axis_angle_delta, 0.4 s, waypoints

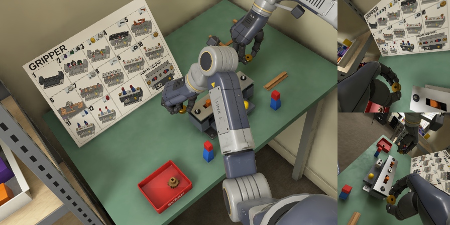R 592 -192 143, 0 0 -100, 11 99 0, 19, tips 16 29 124, 23 63 126, 6 63 126, -10 43 56, -22 42 51. L 581 68 142, 0 0 -100, -77 -64 0, 19, tips 15 -29 125, 24 -63 126, 6 -63 125, -10 -43 56, -22 -42 51. Base. Camera 37 369 940, 55 -26 -79, -60 -79 -16

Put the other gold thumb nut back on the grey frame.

right position: -1.9 3.5 -0.6; rotation: 0.00 0.00 1.00 25.5; gripper: 0.4; thumb: 0.1 0.9 -0.2; index: -0.1 -0.4 -0.1; middle: 0.0 -0.4 -0.2; ring: 0.0 -0.1 0.1; little: 0.0 0.0 0.0
left position: -0.8 -3.8 -0.5; rotation: 0.00 0.00 1.00 27.7; gripper: 0.4; thumb: 0.1 -1.0 -0.2; index: -0.1 0.6 -0.2; middle: 0.0 0.3 -0.1; ring: 0.0 0.0 0.0; little: 0.0 0.0 0.0
base: 0.0 0.0 0.0
